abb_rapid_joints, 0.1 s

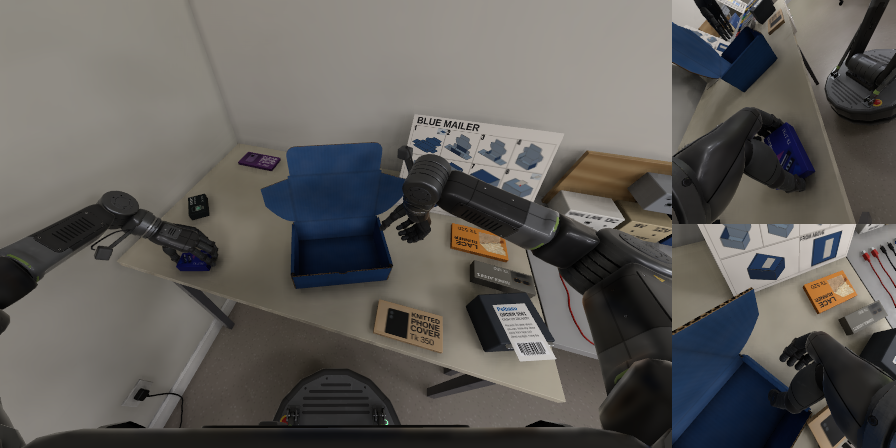R joints 66 40 -69 106 57 -97 138, 479 -153 921, 9 50 -86, 28 -84 -46, 47, tips 15 15 124, 21 77 125, 4 78 125, -13 78 122, -27 80 109. L joints 59 61 -74 63 120 -75 -101, 439 408 819, 0 0 -100, 3 100 0, 83, tips 16 3 125, 21 -97 127, 4 -93 125, -13 -92 122, -27 -90 109. Torso joints 323. Base. Head 0 49. Camera 80 1 1411, 64 0 -76, 0 -100 0
T_ROB_R: MoveAbsJ [65.5,40.2,-69.3,106.3,56.9,-97.0,138.4], vmax, fine, tool0;
T_ROB_R: g_MoveTo 47.3;
T_ROB_R: Set_thumb [15.4,15.2,124.0];
T_ROB_R: Set_index [20.7,77.2,125.0];
T_ROB_R: Set_middle [3.7,77.7,124.9];
T_ROB_R: Set_ring [-12.8,78.1,121.9];
T_ROB_R: Set_little [-27.5,80.4,109.0];
T_ROB_L: MoveAbsJ [58.5,60.6,-73.7,63.0,120.0,-75.4,-101.3], vmax, fine, tool0;
T_ROB_L: g_MoveTo 83.0;
T_ROB_L: Set_thumb [16.0,3.3,125.0];
T_ROB_L: Set_index [20.8,-96.8,126.7];
T_ROB_L: Set_middle [3.9,-92.6,124.9];
T_ROB_L: Set_ring [-12.8,-92.3,121.6];
T_ROB_L: Set_little [-27.1,-89.9,108.9];
Set_torso [323.5];
Set_base [0.0,0.0,0.0];
Set_head [-0.1,48.6];

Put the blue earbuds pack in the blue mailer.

T_ROB_R: MoveAbsJ [65.6,41.9,-69.7,107.0,57.1,-96.7,135.1], vmax, fine, tool0;
T_ROB_R: g_MoveTo 49.0;
T_ROB_R: Set_thumb [15.4,13.3,124.0];
T_ROB_R: Set_index [20.7,80.2,125.0];
T_ROB_R: Set_middle [3.7,80.3,124.9];
T_ROB_R: Set_ring [-12.7,80.6,121.8];
T_ROB_R: Set_little [-27.5,82.9,109.0];
T_ROB_L: MoveAbsJ [59.0,61.0,-73.6,63.7,119.9,-75.7,-100.6], vmax, fine, tool0;
T_ROB_L: g_MoveTo 68.1;
T_ROB_L: Set_thumb [14.2,-10.6,127.0];
T_ROB_L: Set_index [20.9,-93.8,127.3];
T_ROB_L: Set_middle [4.2,-84.1,124.4];
T_ROB_L: Set_ring [-12.7,-88.0,121.7];
T_ROB_L: Set_little [-28.0,-93.3,107.3];
Set_head [0.0,48.6];
